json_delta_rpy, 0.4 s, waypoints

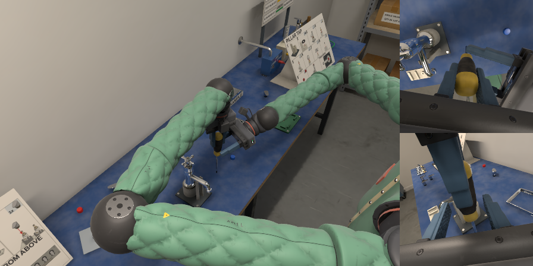R 651 15 181, 43 87 -25, 90 -44 -1, 54. L 656 18 212, 0 3 -100, -44 -90 -3, 28. Base. Camera 232 652 965, 45 -57 -68, -80 -60 -3

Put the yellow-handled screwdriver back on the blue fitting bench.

{"right": {"position": {"x": 2.6, "y": 3.4, "z": -1.8}, "rotation": {"roll": -0.6, "pitch": -0.2, "yaw": 0.0}, "grip": 0.38}, "left": {"position": {"x": -0.1, "y": 0.2, "z": 0.4}, "rotation": {"roll": -0.2, "pitch": -0.1, "yaw": -0.2}, "grip": 0.17}, "base": {"forward": 0.1, "left": 0.0, "turn_left": -0.1}}
